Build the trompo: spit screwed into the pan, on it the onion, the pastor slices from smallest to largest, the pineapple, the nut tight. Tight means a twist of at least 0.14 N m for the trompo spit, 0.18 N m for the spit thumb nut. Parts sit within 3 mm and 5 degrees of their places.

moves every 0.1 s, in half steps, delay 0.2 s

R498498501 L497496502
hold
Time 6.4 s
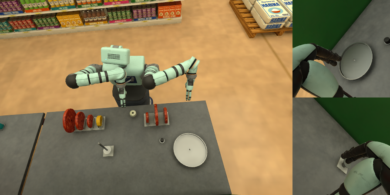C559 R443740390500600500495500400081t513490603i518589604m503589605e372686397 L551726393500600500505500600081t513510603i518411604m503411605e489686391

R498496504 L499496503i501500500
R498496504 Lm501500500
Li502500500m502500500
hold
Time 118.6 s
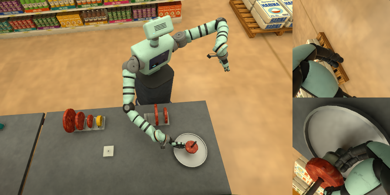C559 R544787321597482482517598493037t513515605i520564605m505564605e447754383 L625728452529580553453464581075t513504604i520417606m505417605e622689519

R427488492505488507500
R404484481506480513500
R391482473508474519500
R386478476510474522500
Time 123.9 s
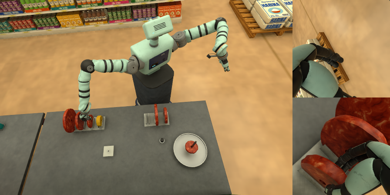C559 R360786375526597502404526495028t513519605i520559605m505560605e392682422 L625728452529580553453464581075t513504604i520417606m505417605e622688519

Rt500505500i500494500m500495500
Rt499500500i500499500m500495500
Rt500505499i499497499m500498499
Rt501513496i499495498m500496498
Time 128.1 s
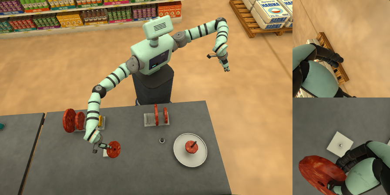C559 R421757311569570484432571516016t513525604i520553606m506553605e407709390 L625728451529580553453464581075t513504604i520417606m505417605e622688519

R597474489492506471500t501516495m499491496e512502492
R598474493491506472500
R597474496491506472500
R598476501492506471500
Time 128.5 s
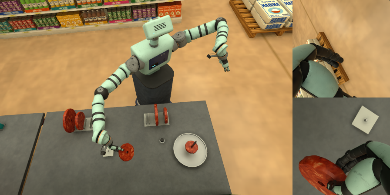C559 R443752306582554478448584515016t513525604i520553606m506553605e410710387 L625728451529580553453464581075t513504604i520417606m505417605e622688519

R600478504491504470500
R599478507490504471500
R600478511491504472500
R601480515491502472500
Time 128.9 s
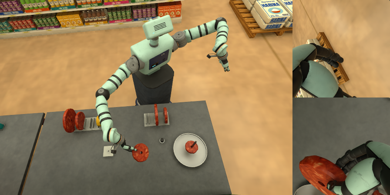C559 R466747305590534472468594511016t513525604i520553606m505553605e411712386 L625728452529580553453464581075t513504604i520417606m505417605e622688519

R599482517489502474500
R600482518490500475500
R599484519492500474500
R600486521492500474500
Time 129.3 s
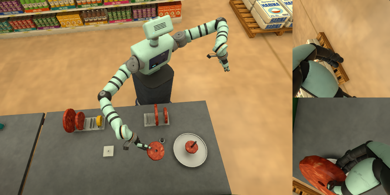C559 R488743307594514468487599504016t513525604i520553606m505553605e414717385 L625728452529580553453464581075t513504604i520417606m505417605e622688519

R599488524491498477500
R600490525492498478500
R600492528492496478500
R601496530492494481500
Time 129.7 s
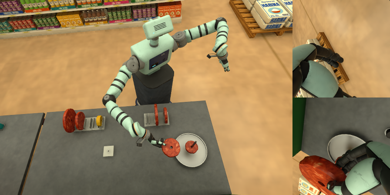C559 R511739310595495468505600499016t513524604i520553606m505553605e421724381 L625728451529580553453464581075t513504604i520417606m505417605e622688519

R598500529494494485500
R594506527496490491500
R586512526497486495500
R561512518499488498500
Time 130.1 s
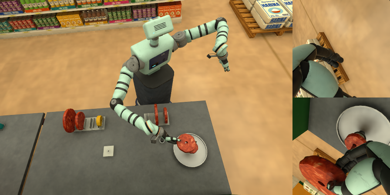C559 R533739316594481472519598495016t513524604i520553605m505553605e432730378 L625728452529580553453464581075t513504604i520417606m505417605e622688519

R536510514500492500500
R515504507
hold
hold
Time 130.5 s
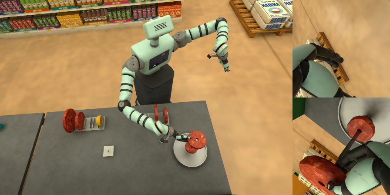C559 R548741320596479481521598496016t513524604i520553605m505553605e444734376 L625728452529580553453464581075t513504604i520417606m505417605e622688519

R498496504
hold
hold
R498502501498500501500
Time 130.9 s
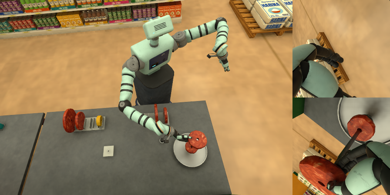C559 R548742320596479481521598496016t513524604i520553605m505553605e444734376 L625728452529580553453464581075t513504604i520417606m505417605e622688519

R498508501t500517495
R499516503499500503500
R501524504
R501530504
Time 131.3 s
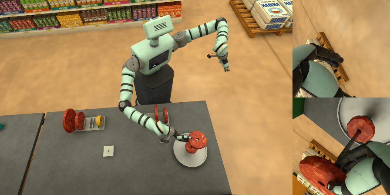C559 R549743320596480481520598496016t513524604i520553605m505553605e445734376 L625728452529580553453464581075t513504604i520417606m505417605e622688519

R498534504
R497540502
R498550501
R499560503
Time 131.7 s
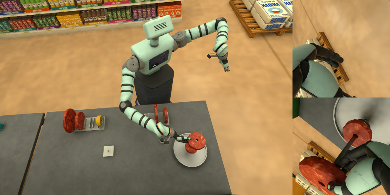C559 R549751320596481481519598496016t512524605i520552605m505553605e445738377 L625728452529580553453464581075t513504604i520417606m505417605e622688519

R499568503
R499570503
R498566504
R498554504
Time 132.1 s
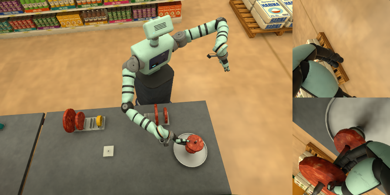C559 R549765320596481481519598496016t512524605i520552605m505553605e447745379 L625728452529580553453464581075t513504604i520417606m505417605e622688519

R499538503
R499522503
R498510504t501513496i499493498m500494497
R498502501t500505499i500498500m500499500
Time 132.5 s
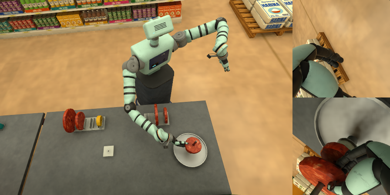C559 R549778320596480481519598496016t512524605i520552605m505552605e451752382 L625728452529580553453464581075t513504604i520417606m505417605e622688519

R498494501t500501500i500501500m500502500
R498488501t500500499i500502500m500503500
R497486502500500500500t500499500i500503500m500503500
R491490504t500499500i500503500m500503501
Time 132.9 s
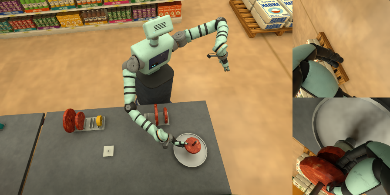C559 R548779320596481481519598496018t512522605i520552606m505552605e451753382 L625728452529580553453464581075t513504604i520417606m505417605e622688519

R486494505t500496500i500506500m500505500
R485500506t500493499i499510499m500510499
R482508505i500507499m500510499
R482512505t501496500m500508500
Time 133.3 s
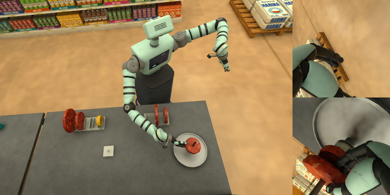C559 R547778320596481481519598496025t512520605i520557606m505557606e449752382 L625728452529580553453464581075t513504604i520417606m505417605e622688519

R480512506m500502500
R482508505i500499500m500498500
R483504504m500497500
Ri499498500
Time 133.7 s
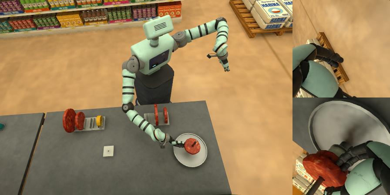C559 R543781321596481481519598496040t513514604i520566605m505568605e445754383 L625728452529580553453464581075t513504604i520417606m505417605e622688519

Rt500501500
Ri500499500
hold
R497496502
R489496505
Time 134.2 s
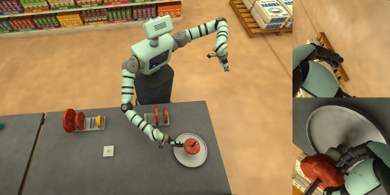C559 R541782321596481481519598496037t513514605i520564605m505565605e444755384 L625728452529580553453464581075t513504604i520417606m505417605e622688519

R480496509
R466486518501496509500
R456476531504490519500t500499500i500502500m500501500
R457458554508486536500
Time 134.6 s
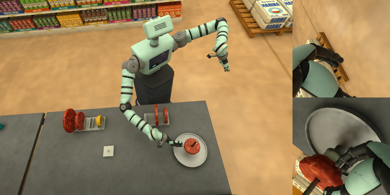C559 R538782323597482481518598496037t513515605i520564605m505565605e441754384 L625728452529580553453464581075t513504604i520417606m505417605e622688519

R461446578510482554500
R466444592509482566500t500499500
R471446598510484574500
R476452602510486578500
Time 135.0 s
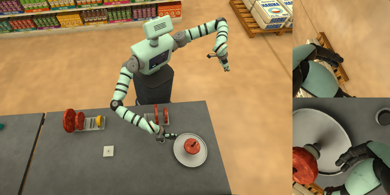C559 R529774336599514492486599502039t513514605i520566605m505566605e429737380 L625728452529580553453464581075t513504604i520417606m505417605e622688519

R478460602509488579500
R480468604505490577500
R480478604502490577500
R478490602498490574500
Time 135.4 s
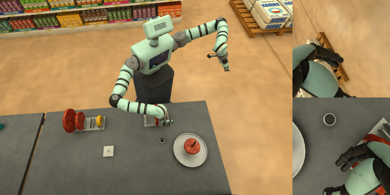C559 R523766359576565502435576505040t513513605i520566605m505566605e433715376 L625728452529580553453464581075t513504604i520417606m505417605e622688519

R480500594492490566500
R483504570493490549500
R488504542494494531500
R492502520
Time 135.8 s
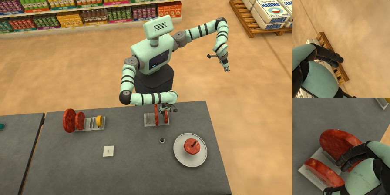C559 R518766379535594503406535497040t513513605i520566605m505566605e452703375 L625728452529580553453464581075t513504604i520417606m505417605e622688519

hold
R497498502
hold
R498498501
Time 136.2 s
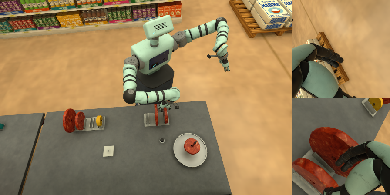C559 R516767383526596501404526495040t513513605i520566605m505566605e459701375 L625728452529580553453464581075t513504604i520417606m505417605e622688519

R498506501
R498516501
R498532501500498500500
R497544502
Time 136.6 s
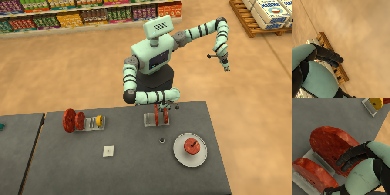C559 R516769383526597502404526495040t513513605i520566605m505566605e459702375 L625728452529580553453464581075t513504604i520417606m505417605e622688519

R498544501
R498536501
R497524502
R497512502
